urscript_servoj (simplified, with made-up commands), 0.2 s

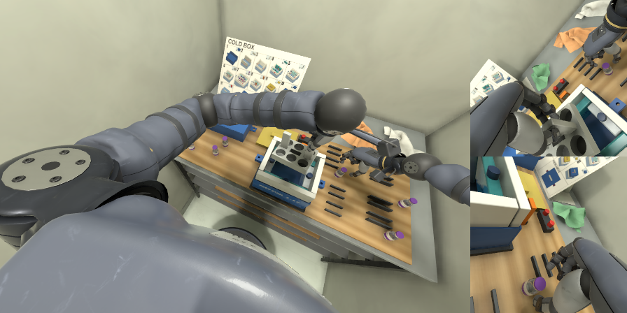R joints 84 50 -118 88 96 -21 -13, 567 -230 96, 0 0 -100, 70 71 0, 28, tips 15 17 125, 15 76 126, 6 44 74, -10 40 66, -22 39 60. L joints 64 8 -68 112 36 -111 69, 454 -48 281, -5 8 -100, -98 18 7, 7, tips 15 -34 124, 24 -56 125, 5 -56 125, -10 -43 56, -22 -42 51. Torso joints 810. Base. Camera 109 30 684, 44 23 -87, 45 -89 0
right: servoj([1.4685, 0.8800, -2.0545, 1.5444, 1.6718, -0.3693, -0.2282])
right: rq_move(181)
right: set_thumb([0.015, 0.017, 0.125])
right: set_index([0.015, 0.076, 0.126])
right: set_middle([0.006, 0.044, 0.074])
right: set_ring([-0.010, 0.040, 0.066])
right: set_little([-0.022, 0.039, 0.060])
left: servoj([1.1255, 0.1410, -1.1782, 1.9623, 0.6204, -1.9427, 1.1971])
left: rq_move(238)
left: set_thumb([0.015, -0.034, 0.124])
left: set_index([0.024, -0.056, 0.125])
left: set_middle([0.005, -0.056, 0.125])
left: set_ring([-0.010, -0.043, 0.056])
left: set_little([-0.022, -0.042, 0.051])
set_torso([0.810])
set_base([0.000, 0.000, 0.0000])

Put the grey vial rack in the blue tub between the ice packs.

right: servoj([1.4700, 0.8792, -2.0564, 1.5460, 1.6671, -0.3687, -0.2222])
right: set_index([0.015, 0.077, 0.126])
left: servoj([1.1642, 0.1058, -1.2779, 1.8914, 0.6265, -1.9294, 1.3834])
left: rq_move(255)
left: set_thumb([0.017, -0.055, 0.116])
left: set_index([0.021, -0.045, 0.120])
left: set_middle([0.005, -0.046, 0.120])
left: set_little([-0.021, -0.042, 0.051])
set_base([0.000, 0.000, 0.0003])
